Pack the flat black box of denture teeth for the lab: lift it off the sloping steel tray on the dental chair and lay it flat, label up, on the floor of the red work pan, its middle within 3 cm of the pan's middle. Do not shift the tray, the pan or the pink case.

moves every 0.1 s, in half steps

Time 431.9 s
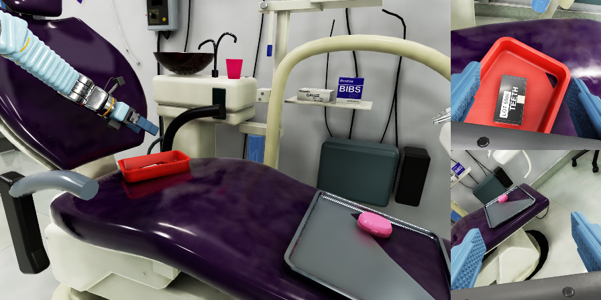C517 R502518207566524571561539431094e389485188 L440555469562560551570487430094e397486367

L498486497
hold
hold
hold
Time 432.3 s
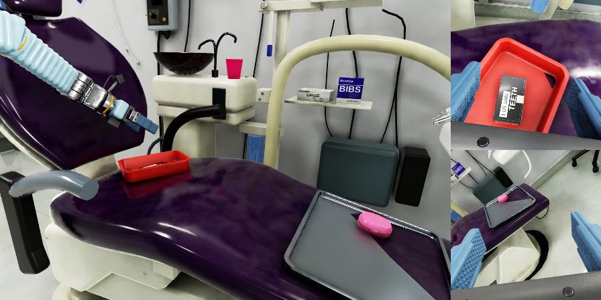C517 R502518207566524571561539431094e389485188 L440554469562560551570487430094e396486366

hold
hold
hold
hold
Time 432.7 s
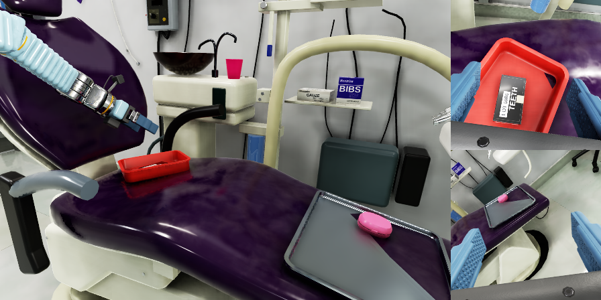C517 R502518207566524571561539431094e389485188 L440554469562560551570487430094e396486366

hold
L499496498
done
